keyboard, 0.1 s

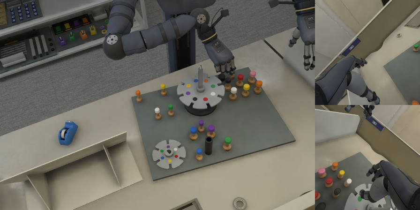R 172 850 849, 11 99 4, 57 -3 -82, 28, tips 15 17 124, 15 76 125, 6 44 74, -10 40 66, -21 39 59. L 405 743 784, 0 100 0, -21 0 98, 96, tips 15 12 123, 21 -106 124, 4 -106 125, -13 -107 122, -28 -104 102. Camera 1045, -8 77 63, 99 10 0

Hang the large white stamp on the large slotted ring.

R> d11 f19 w1 k1 q2 j2
